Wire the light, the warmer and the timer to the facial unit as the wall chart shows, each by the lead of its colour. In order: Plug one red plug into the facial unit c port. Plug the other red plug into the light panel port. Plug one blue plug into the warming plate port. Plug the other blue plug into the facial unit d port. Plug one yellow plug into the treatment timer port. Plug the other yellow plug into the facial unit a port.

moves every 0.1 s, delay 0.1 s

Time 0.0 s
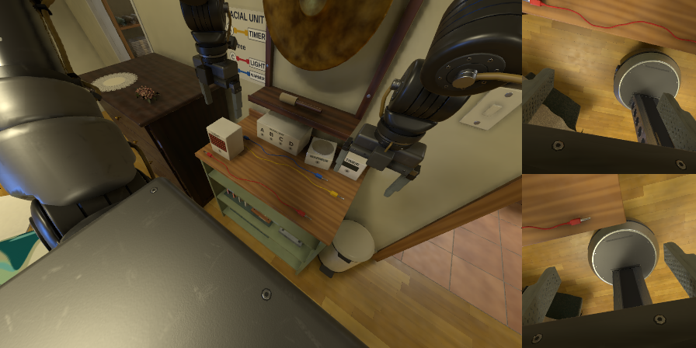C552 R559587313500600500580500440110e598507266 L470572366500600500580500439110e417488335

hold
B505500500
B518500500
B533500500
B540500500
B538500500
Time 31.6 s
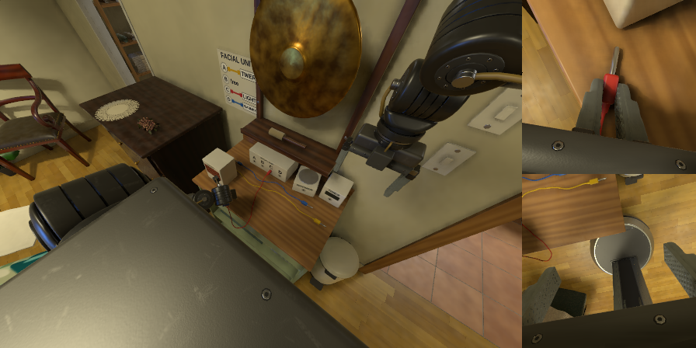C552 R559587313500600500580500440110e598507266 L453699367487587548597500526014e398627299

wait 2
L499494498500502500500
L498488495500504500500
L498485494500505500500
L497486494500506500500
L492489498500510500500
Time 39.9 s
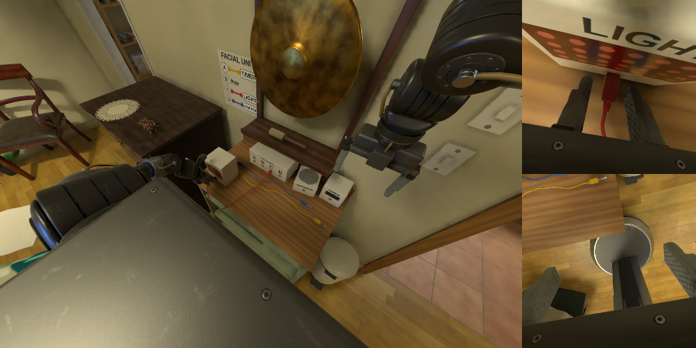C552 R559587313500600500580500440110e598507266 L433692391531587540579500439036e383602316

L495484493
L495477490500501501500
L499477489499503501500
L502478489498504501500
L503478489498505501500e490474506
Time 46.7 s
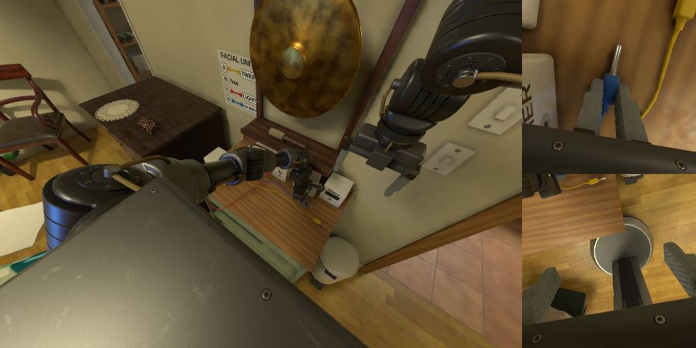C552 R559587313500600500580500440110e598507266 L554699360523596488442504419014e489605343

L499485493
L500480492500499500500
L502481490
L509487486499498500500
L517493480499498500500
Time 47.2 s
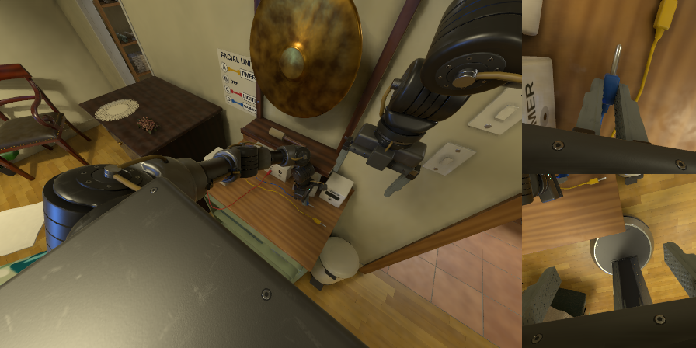C552 R559587313500600500580500440110e598507266 L554692356523597488443504418014e484605346

L521497477499497501500
L522497476500497501500
L521497477500497500500
L521498477500497500500
L521498478499497500500
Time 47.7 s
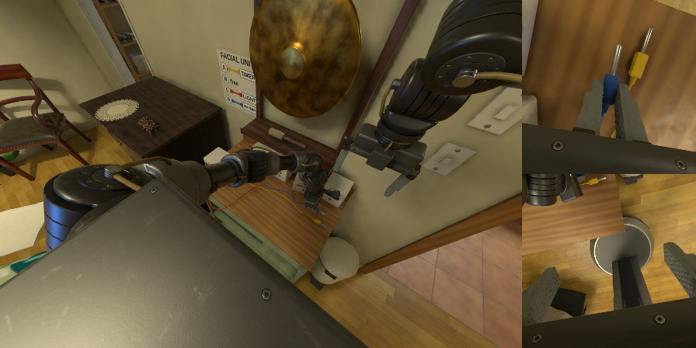C552 R559587313500600500580500440110e598507266 L564690345523597488447503415014e490606341

L522498477499497500500
L522498477500496500500
L521498477500497500500
L521497477500497500500
L521497477500497500500
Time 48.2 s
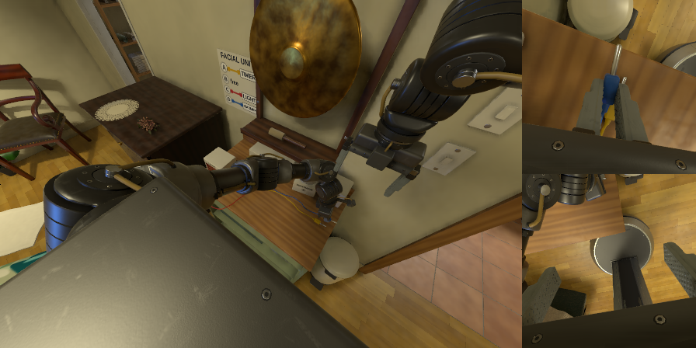C552 R559587313500600500580500440110e598507266 L575689333524597489452502413014e499607335

L522496477500497500500
L522497477499497500500
L522497477499496500500
L521498478500496501500
L521497478500497500500
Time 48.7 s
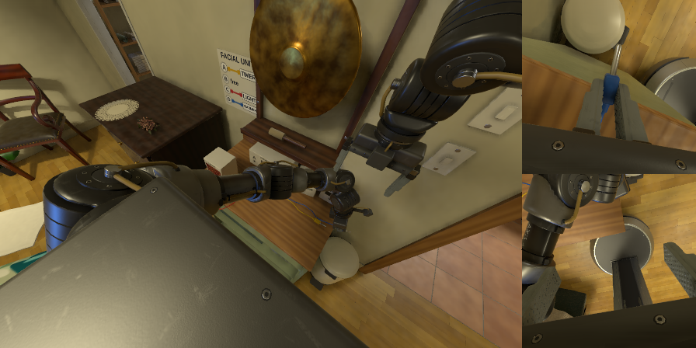C552 R559587313500600500580500440110e598507266 L586688322524596489457501410014e509605326

L521497478500497500500
L520498478500497500500
L520497479500497500500
L512498486
L505499494500499500500
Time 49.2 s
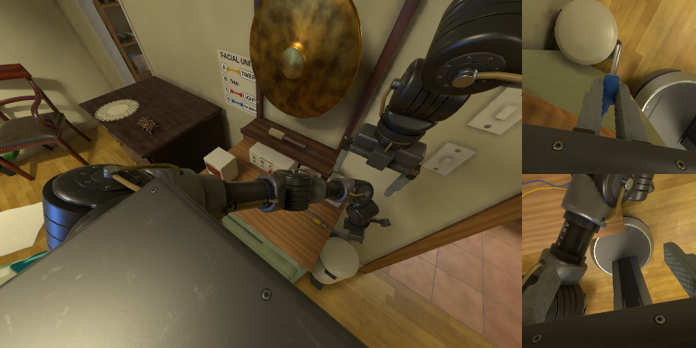C552 R559587313500600500580500440110e598507266 L597687311524597490462500408014e520602316

hold
hold
hold
hold
hold
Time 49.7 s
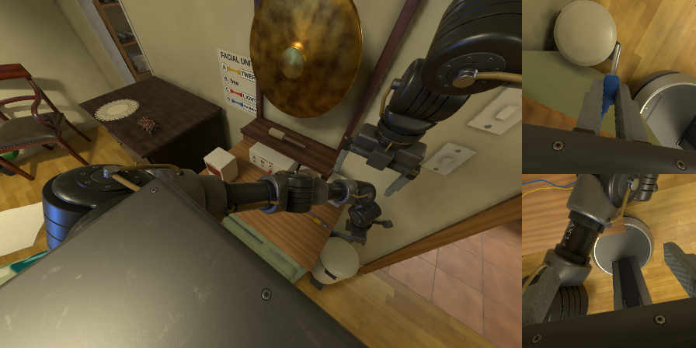C552 R559587313500600500580500440110e598507266 L597687310524597490462500407014e521601314

L496493496500494500500
L491486492500488500500
L488483491500484500500
L489483492499484500500
L488489494499483500500e488510504
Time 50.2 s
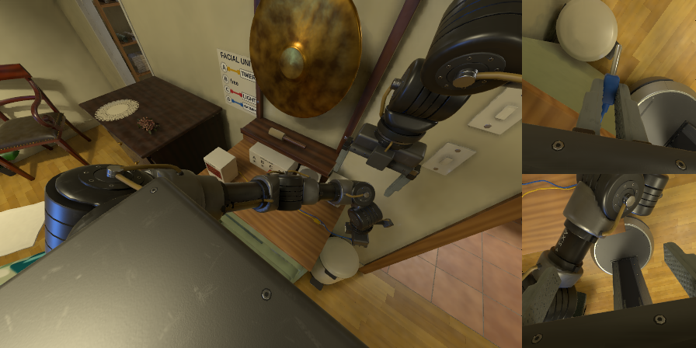C552 R559587313500600500580500440110e598507266 L594681307526597495478500402014e516606317

L488495496500484500500
L487499498500484500500
L486499499500483500500
L485499499500483501500
L484500499500483501500
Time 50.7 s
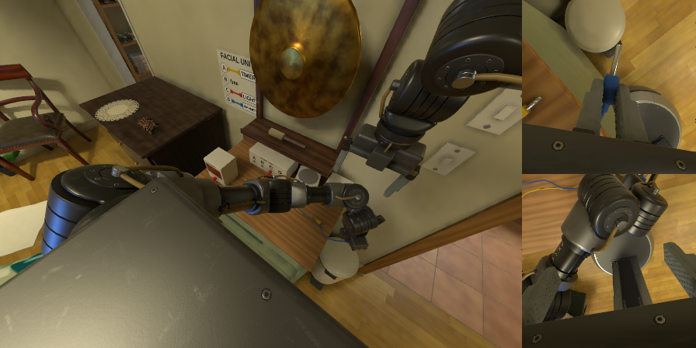C552 R559587313500600500580500440110e598507266 L587679306526596502507500400014e508613318

L485500498500484500500
L485501500500484500500
L482500507500483500500
L479500516500483500500
L478501521500483500500
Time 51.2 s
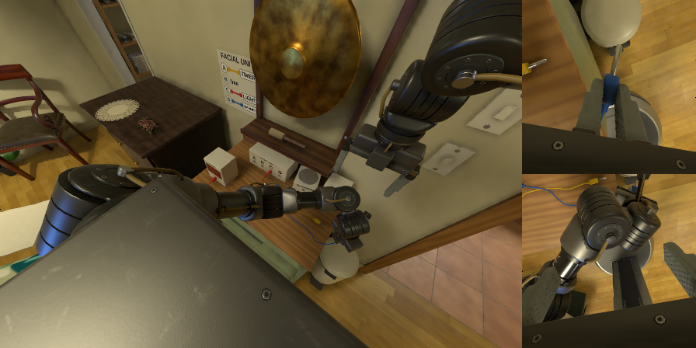C552 R559587313500600500580500440110e598507267 L579679308525596509536500407014e503619316

L480501521500484500500e490498516
L480501521500484501500e495483532
L479500521500484501500e496476536
L478501521500483501500e494478532
L478501521499483501500e492482527
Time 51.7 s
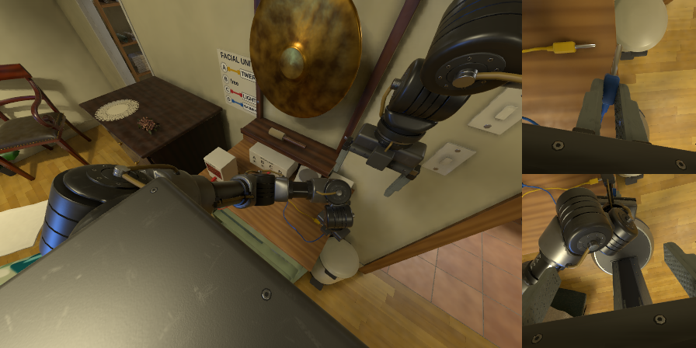C552 R559587313500600500580500440110e598507266 L568679318521596516561500421014e497616326

L481502524499485500500e492482525
L484503528500488500500e491482524
L486505529500489500500e490485521
L486505528500489500500e488492515
L486504528500489500500
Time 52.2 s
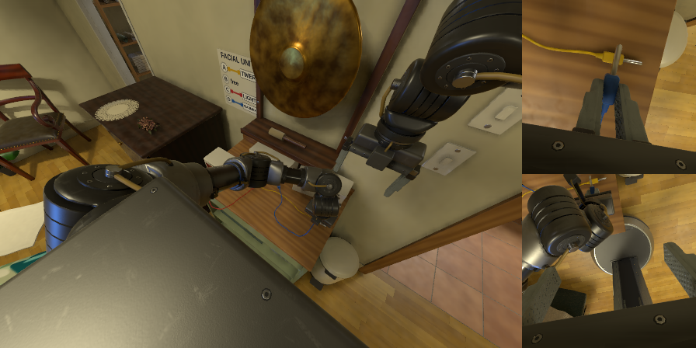C552 R559587313500600500580500440110e598507266 L559681331516597520578500438014e493608339

L486503529500489500500
L485505528500489500500
L485506525500490500500
L490504517500493500500
hold
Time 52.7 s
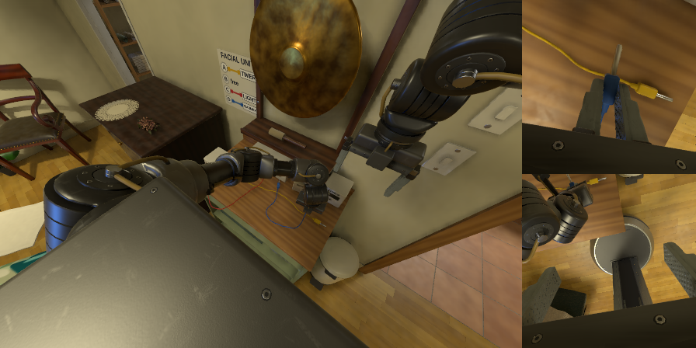C552 R559587313500600500580500440110e598507266 L552684345512597523589500453014e486607343

hold
hold
hold
L496504509
L493509517500498500500
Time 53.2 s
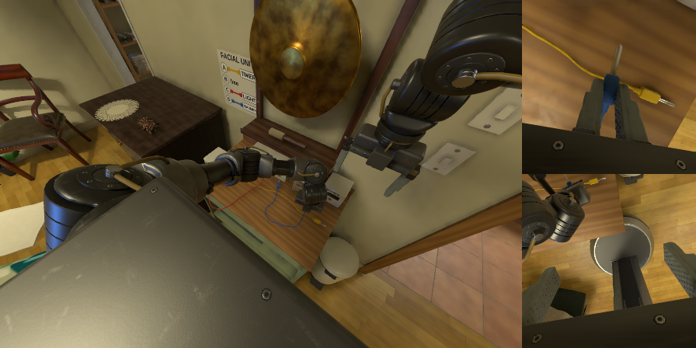C552 R559587313500600500580500440110e598507266 L552684345512597523589500454014e485607344

L492511521500497500500
L493511519500497500500
L492511519
L492511518500498500500
L495508516
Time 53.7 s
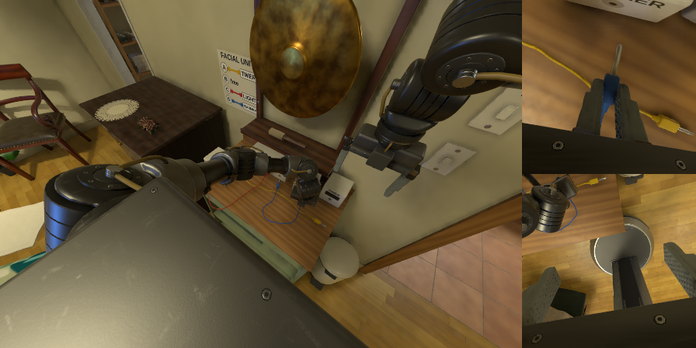C552 R559587313500600500580500440110e598507266 L547690355510597523591500458014e481607345

L499505513
L502503511
L503503509
L502501506
L501500502
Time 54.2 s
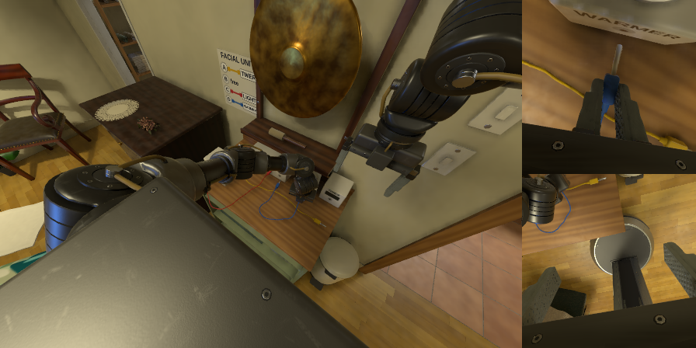C552 R559587313500600500580500440110e598507266 L547692362510597523591500459014e480607346

hold
hold
L501500502
L502500503
L503500504
L503499504
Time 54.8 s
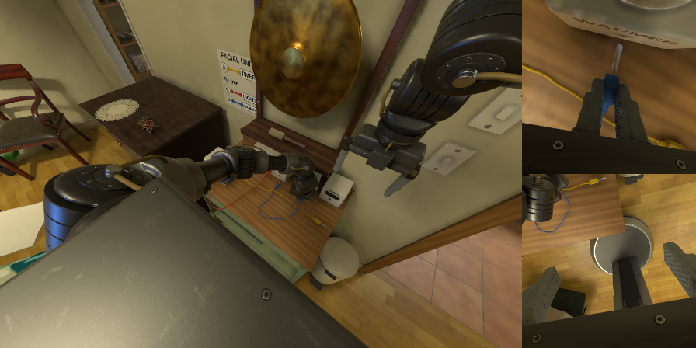C552 R559587313500600500580500440110e598507266 L548692362510597523591500459014e481606346

L503499505
L502500505
L502500504
L501499504
L502499506
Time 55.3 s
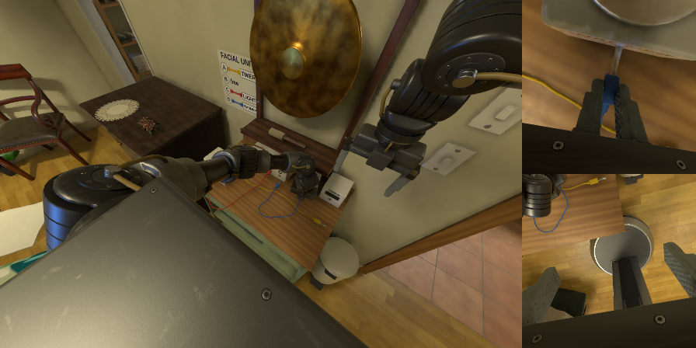C552 R559587313500600500580500440110e598507266 L549692364510597523591500459014e483606346

L502500506
L502501503
hold
hold
L500501500500500500500
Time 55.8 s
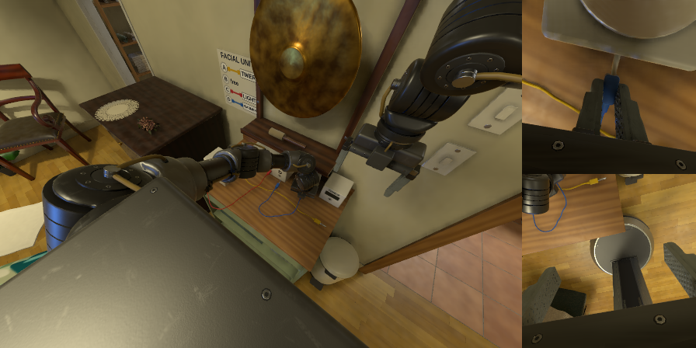C552 R559587313500600500580500440110e598507266 L550692366510597524591500459014e483605346

hold
L500500501
L501500503
L502500505
L503500506
L503500507
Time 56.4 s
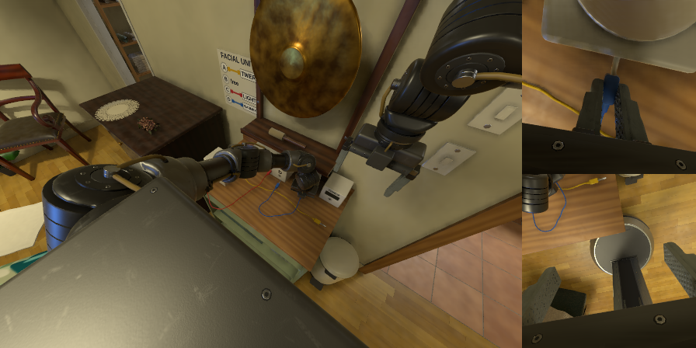C552 R559587313500600500580500440110e598507267 L550692367510597523591500459014e484605346

L503500506
L503500506
L503500507e505495501
L504500509
L505500510
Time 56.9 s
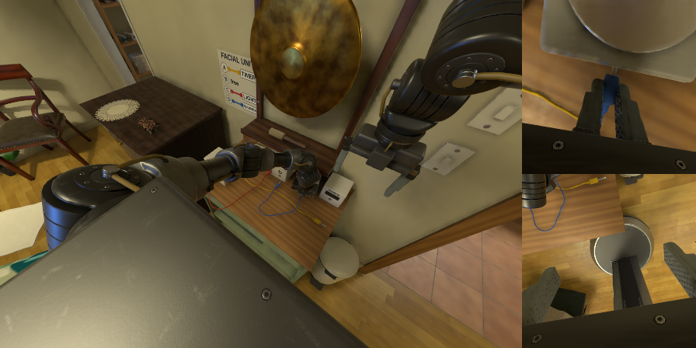C552 R559587313500600500580500440110e599507267 L551692369510597523591500459014e486604346

L505500510
L505500509
L504500508
hold
hold
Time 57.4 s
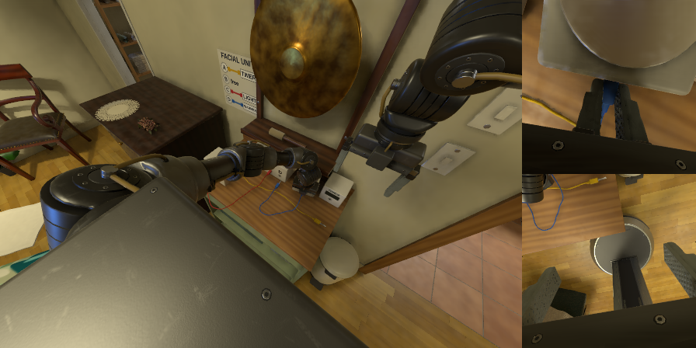C552 R559587313500600500580500440110e598507267 L552692371510597523591500459014e488602346

hold
hold
L502500503
L501500501
L500500499
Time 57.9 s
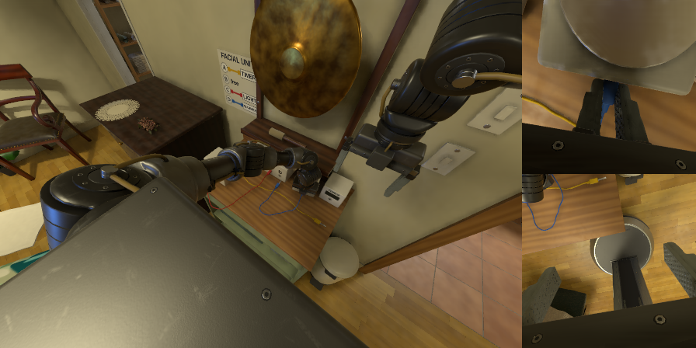C552 R559587313500600500580500440110e598507267 L552692371510597523591500459014e488602346

L499500497
L498500496
hold
hold
L499500498499500500518
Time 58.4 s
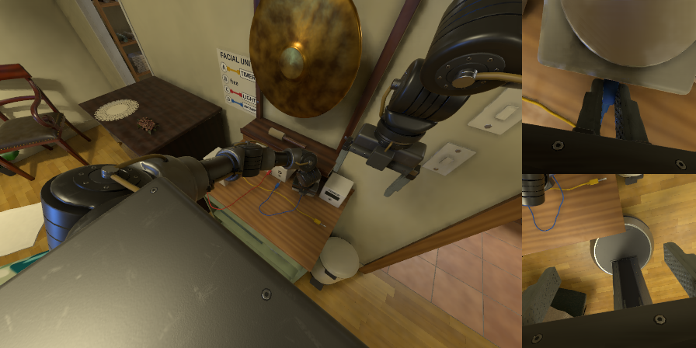C552 R559587313500600500580500440110e598507266 L552692370511596524591500459014e486603345

L500500499499500500520
hold
hold
hold
L500499500
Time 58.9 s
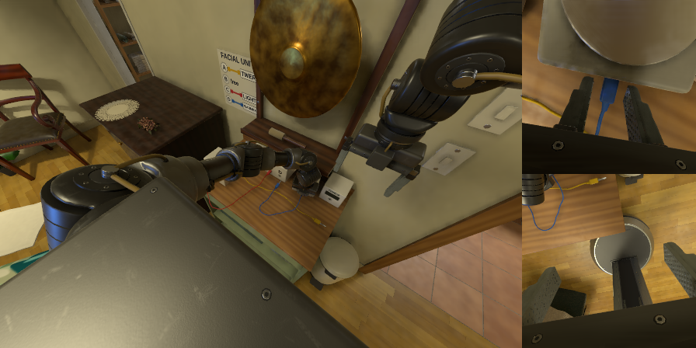C552 R559587313500600500580500440110e598507266 L552692371511597523591500459034e486603346

L498492497502500500500
L497484493503500499500
L496480490504500498500
L495482490503500498500
L496488493
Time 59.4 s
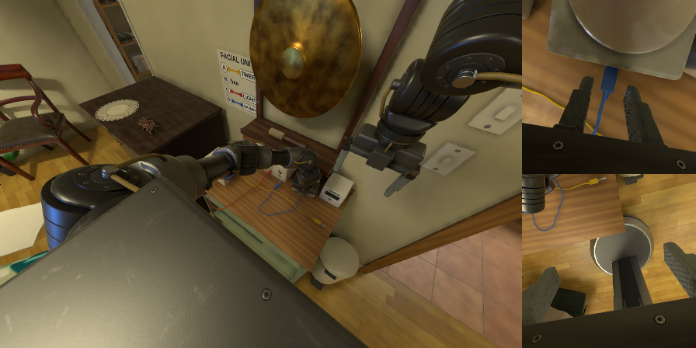C552 R559587313500600500580500440110e598507266 L551687368512596527591500459034e482603348

hold
hold
hold
hold
L489498504502501499500
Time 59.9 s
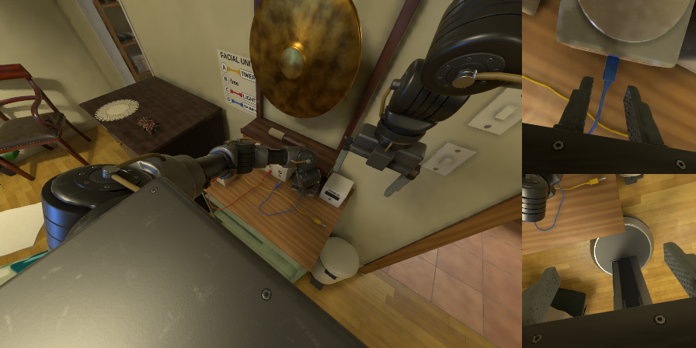C552 R559587313500600500580500440110e598507266 L550684367513595528591500459034e480603348

L478496508505501498500e474499510
L471496510506501498500
L471495509505502498500
L471496509505502498500
L472497509505502497500
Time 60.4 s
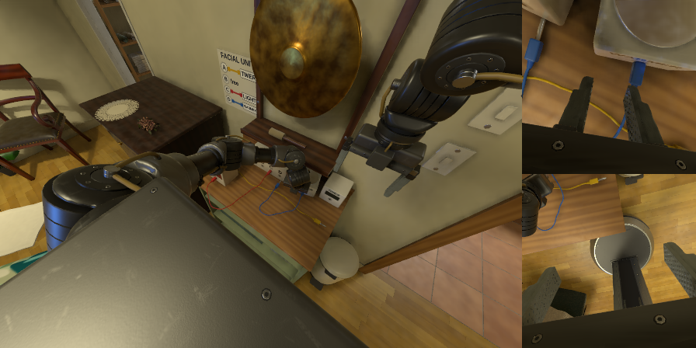C552 R559587313500600500580500440110e598507266 L540682370516593534590500457034e468603352

L473501511504503497500
L473505514504504498500
L473509515504504498500
L473510514504504498500e468494503
L474510514503504498500
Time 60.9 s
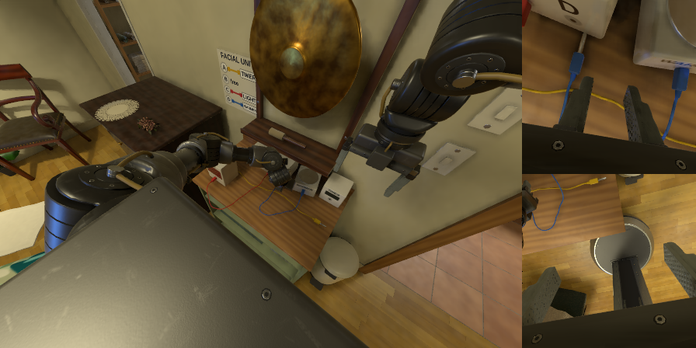C552 R559587313500600500580500440110e598507266 L526684376522589540588500453034e450602355

L477508512503504498500
L485505508
L494501503501501499500
hold
hold
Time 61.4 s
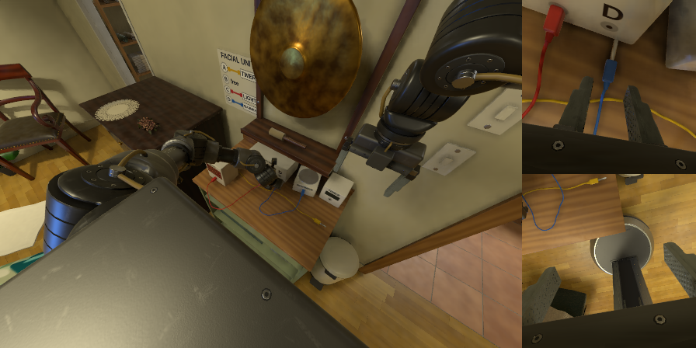C552 R559587313500600500580500440110e599507266 L517687381526587543586500448034e439600355

hold
hold
L503508504500501500496
L506516508
L506520509
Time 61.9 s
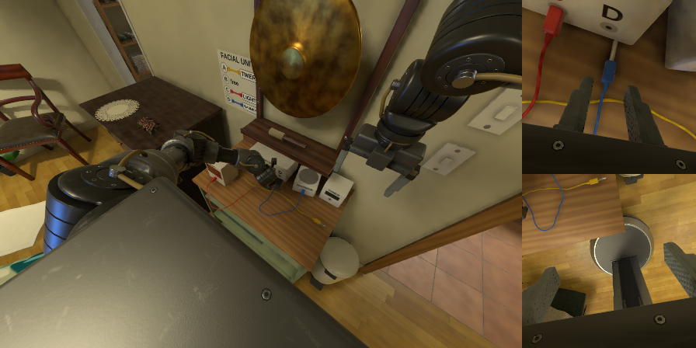C552 R559587313500600500580500440110e598507266 L517688382526587543585500448034e439600355

L506518508500501500497
L504515507
L503511505
L503508504
L503507504
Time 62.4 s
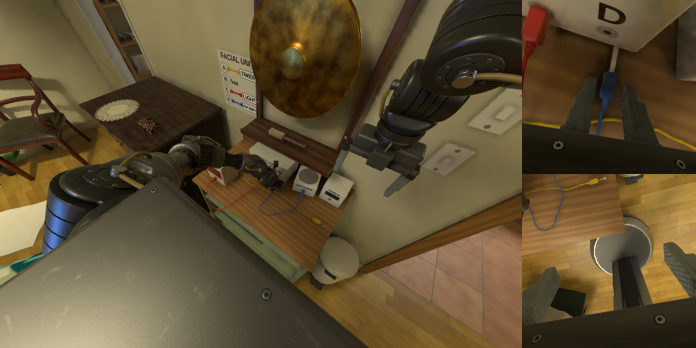C552 R559587313500600500580500440110e598507266 L520697385527587542585500447027e444604353

hold
L501502501
hold
hold
hold
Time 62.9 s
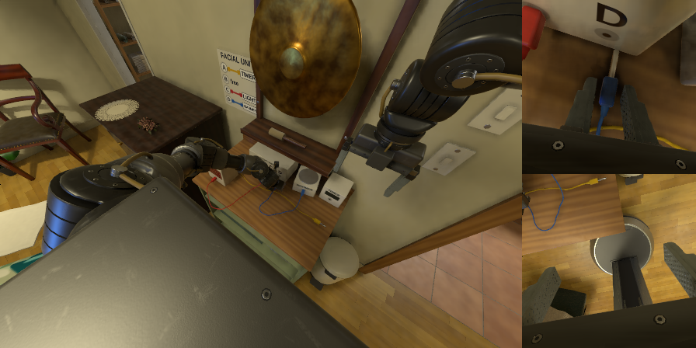C552 R559587313500600500580500440110e598507266 L521699387527587542585500447027e446605352

L499500499500500500494
L499500499500500500473
hold
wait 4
L498497497500501500500
L495493495500502500500
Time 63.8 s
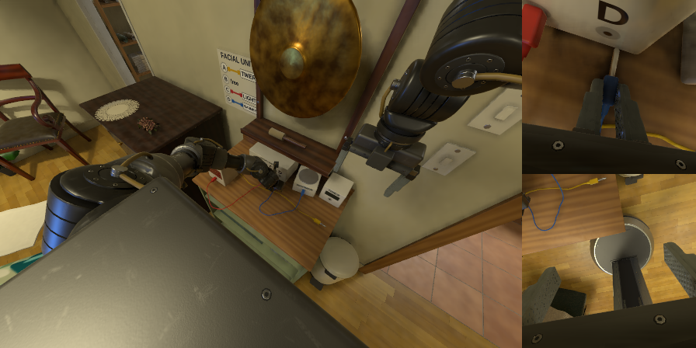C552 R559587313500600500580500440110e598507266 L520699386527587542585500447014e446605352

L493491497500503500500e490491505
L492491500500503500500
L493491502500503500500
L494492503500503500500
L494492504500504500500
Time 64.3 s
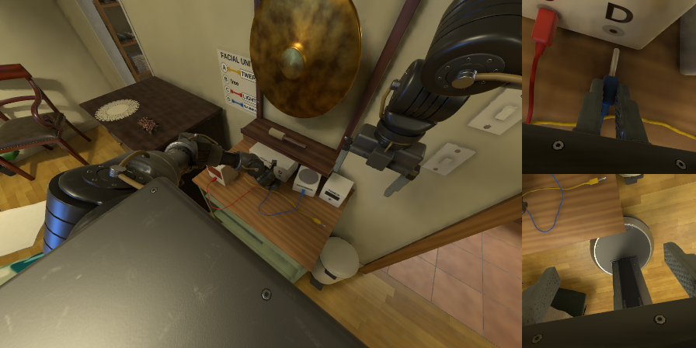C552 R559587313500600500580500440110e598507266 L517695386529587541582500443014e441602354

L494492503500504500500
L496494502
hold
hold
hold
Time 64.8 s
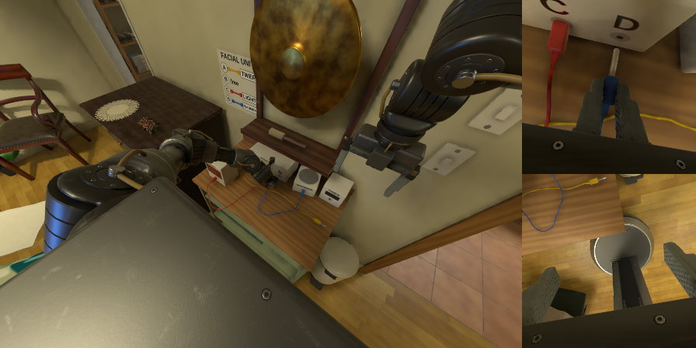C552 R559587313500600500580500440110e598507266 L515692387530587540579500439014e438599355

L502500501
L503499503
L504499504
L504499504
L503500503
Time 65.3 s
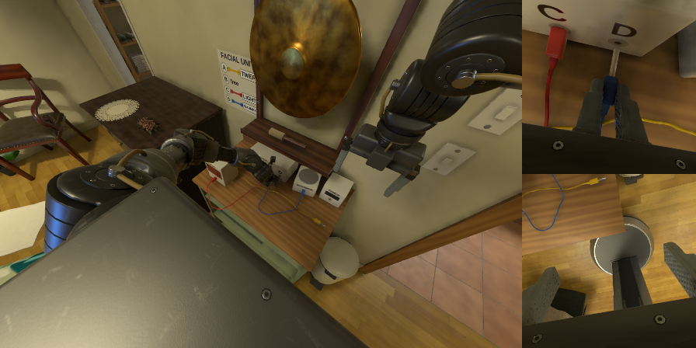C552 R559587313500600500580500440110e598507266 L516692388530587540580500439014e439599355

L503500503
L503500503
L503499504
L502499504
L503500504
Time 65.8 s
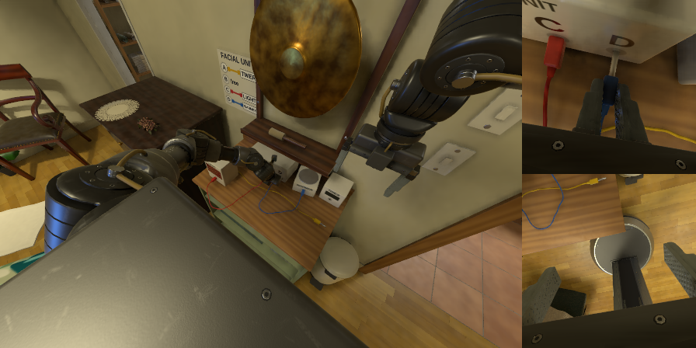C552 R559587313500600500580500440110e598507266 L518692390530587540580500439014e441599355

hold
hold
hold
L501500501
L503500503
L504500505
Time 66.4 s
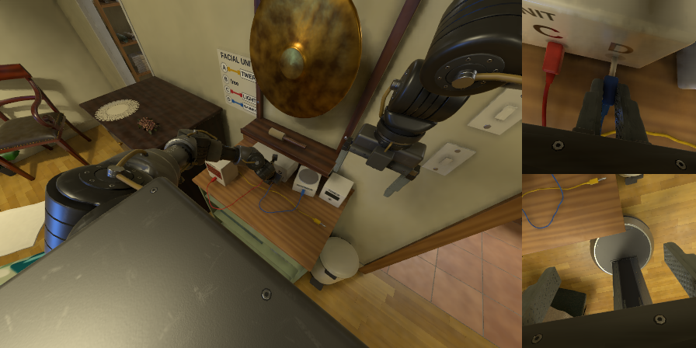C552 R559587313500600500580500440110e598507266 L519692391530587540580500439014e442600356

L504500505
L505500506
L505500506
L505500506
L506500507
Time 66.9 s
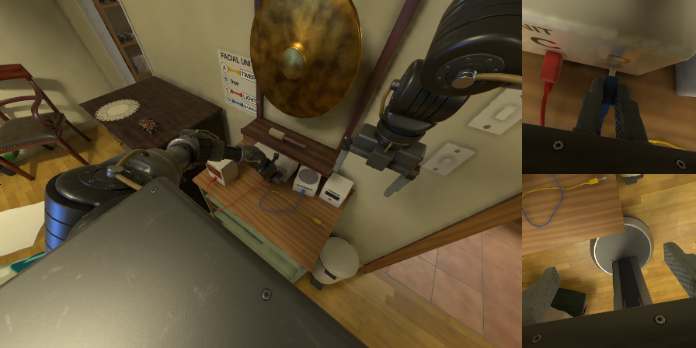C552 R559587313500600500580500440110e598507267 L520692393530587540579500439014e444600356

L507500509
L508501510
L508501510
L507500508
L505500506
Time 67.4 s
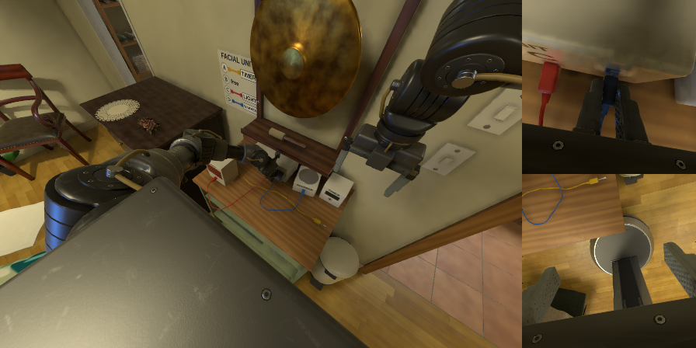C552 R559587313500600500580500440110e598507267 L522692396530587540579500439014e446600356

hold
hold
hold
L503500503
L501500501
L499500499e497497502
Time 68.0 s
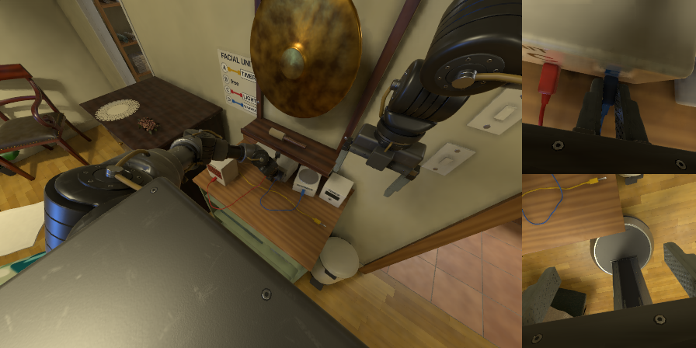C552 R559587313500600500580500440110e599507267 L522692396530587540579500439014e447600356

L498500496
hold
hold
hold
L499500498500500500518
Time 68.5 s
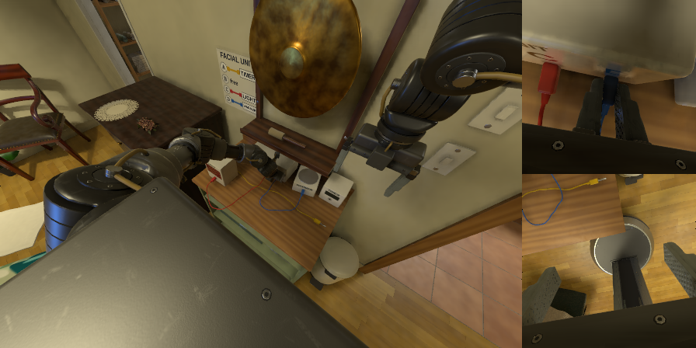C552 R559587313500600500580500440110e598507266 L521691395530586540580500440014e445599356

L500500499500500500520
hold
hold
hold
L500499499
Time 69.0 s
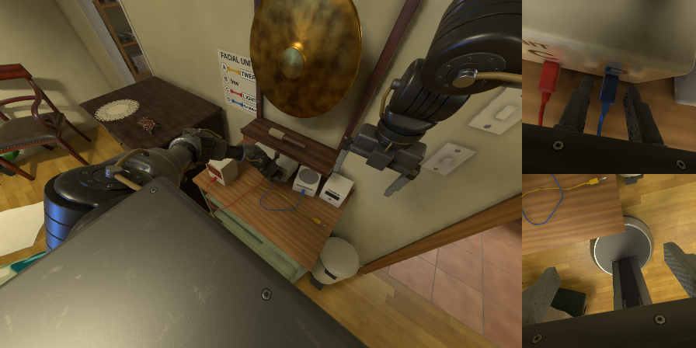C552 R559587313500600500580500440110e598507266 L521691395531586540580500440034e446599356

L498492496
L495485493
L492481491
L492482490
L495488493
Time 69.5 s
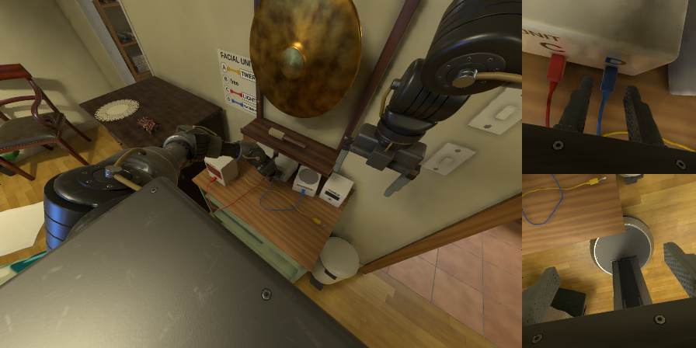C552 R559587313500600500580500440110e598507266 L519686392530586540580500440034e442597357

L498495498
hold
hold
hold
L506498490500507500500
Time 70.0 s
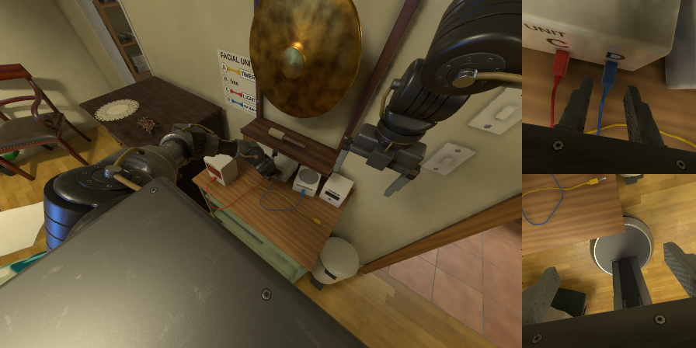C552 R559587313500600500580500440110e598507266 L518684391530586540580500440034e439595357

L512496480500514500500
L515495475500517500500
L515494475500517500500
L514494475500518500500e503493504
L514494476499518500500e504493504
